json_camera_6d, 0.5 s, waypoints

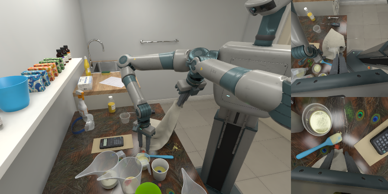R -8 302 919, 1 89 46, -78 -28 56, 44. L 182 33 792, -16 61 78, 93 -17 32, 2. Camera 1508, 0 -89 -46
{"right": {"position": [-0.008, 0.302, 0.919], "rotation": [-0.624, 0.367, -0.689, -0.781, -0.285, 0.556], "gripper": 0.044}, "left": {"position": [0.182, 0.033, 0.792], "rotation": [-0.323, -0.778, 0.538, 0.933, -0.167, 0.318], "gripper": 0.002}}

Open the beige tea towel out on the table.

{"right": {"position": [-0.009, 0.307, 0.923], "rotation": [-0.624, 0.368, -0.689, -0.781, -0.292, 0.552], "gripper": 0.031}, "left": {"position": [0.182, 0.033, 0.792], "rotation": [-0.323, -0.779, 0.538, 0.933, -0.168, 0.317], "gripper": 0.005}}
